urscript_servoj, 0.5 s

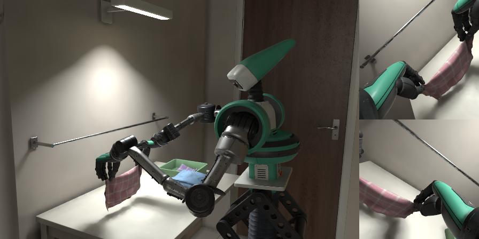R joints 91 8 -98 95 33 -81 100, 521 116 988, 26 8 -96, 96 -6 26, 0, tips 16 41 124, 22 51 126, 7 50 126, -12 47 122, -28 49 109. L joints 16 38 8 109 -126 72 168, 532 320 985, 22 -11 -97, -91 33 -24, 0, tips 14 -36 124, 22 -48 125, 4 -48 126, -13 -47 122, -28 -49 109. Torso joints 294. Base. Camera -242 1321 1414, 42 -90 -15, -91 -42 1
servoj([1.5887, 0.1374, -1.7081, 1.6538, 0.5781, -1.4176, 1.7481]) # right
rq_move(255) # right
set_thumb([0.016, 0.041, 0.124]) # right
set_index([0.022, 0.051, 0.126]) # right
set_middle([0.007, 0.050, 0.126]) # right
set_ring([-0.012, 0.047, 0.122]) # right
set_little([-0.028, 0.049, 0.109]) # right
servoj([0.2813, 0.6586, 0.1357, 1.9020, -2.2061, 1.2520, 2.9393]) # left
rq_move(255) # left
set_thumb([0.014, -0.036, 0.124]) # left
set_index([0.022, -0.048, 0.125]) # left
set_middle([0.004, -0.048, 0.126]) # left
set_ring([-0.013, -0.047, 0.122]) # left
set_little([-0.028, -0.049, 0.109]) # left
set_torso([0.294])
set_base([0.000, 0.000, 0.0000])

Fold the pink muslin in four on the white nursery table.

servoj([1.6051, 0.1363, -1.7068, 1.6587, 0.5829, -1.4270, 1.7444]) # right
set_thumb([0.020, 0.079, 0.102]) # right
set_index([0.019, 0.029, 0.114]) # right
set_middle([0.005, 0.038, 0.119]) # right
servoj([0.2994, 0.6703, 0.1421, 1.8835, -2.1557, 1.2553, 2.8981]) # left
set_thumb([0.016, -0.051, 0.119]) # left
set_index([0.020, -0.039, 0.121]) # left
set_middle([0.004, -0.044, 0.123]) # left
set_torso([0.295])
set_base([0.000, 0.000, 0.0003])
